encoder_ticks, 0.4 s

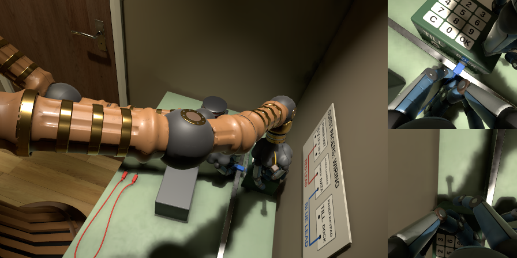R joints 24 76 -100 41 72 -82 -70, 865 -386 81, -6 -30 -95, -3 95 -30, 0, tips 0 35 115, 15 0 179, 0 -7 140, -82 0 179. L joints -43 42 16 53 -15 -60 157, 827 -259 43, 51 -22 -83, 44 -76 47, 0, tips 0 -35 115, 11 1 178, 0 7 140, -9 1 177. Torso joints 442. Base. Camera 317 -643 832, 42 55 -72, 86 -49 13
2324,2909,906,2510,2873,1119,1256,0,0,35,115,15,0,179,0,-7,140,-82,0,179,1554,2524,2225,2657,1875,1361,3834,0,0,-35,115,11,1,178,0,7,140,-9,1,177,442,0,0,2048

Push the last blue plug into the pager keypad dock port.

2332,2908,906,2533,2869,1114,1271,0,0,34,121,15,0,179,0,-13,131,-82,2,178,1557,2533,2225,2638,1874,1371,3835,0,0,-34,120,0,-1,171,0,13,131,0,0,172,442,0,0,2048
